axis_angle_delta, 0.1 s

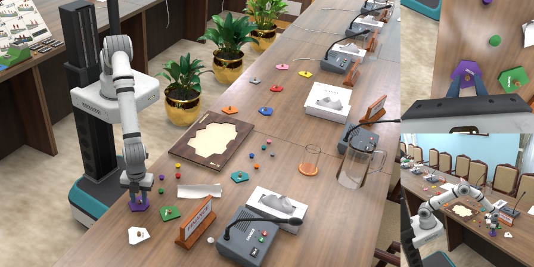R 547 -382 29, 1 0 -100, 88 47 1, 30. Base. Camera 1315 -1108 1105, -46 66 -59, 81 59 3

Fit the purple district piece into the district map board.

position: 0.0 0.0 -0.5
